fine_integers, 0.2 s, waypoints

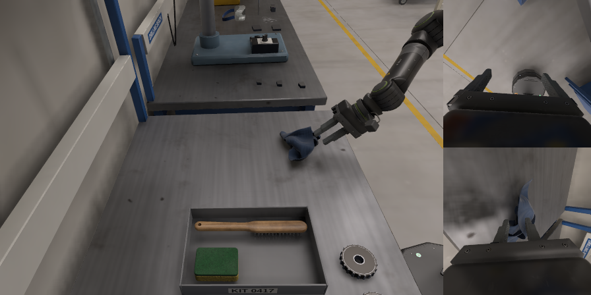R 302 -572 959, 45 -54 -71, 46 -54 71, 34. L 640 234 995, 0 0 -100, 0 -100 0, 110. Camera 1010 -242 1547, -50 -57 -65, -72 69 -5
30167,-57210,95945,22358,8153,3334,3431,64024,23422,99542,-31403,-12,15,11000

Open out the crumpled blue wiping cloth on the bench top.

31258,-58352,94825,22367,8154,3337,3431,64072,23410,99493,-31409,-14,14,11000
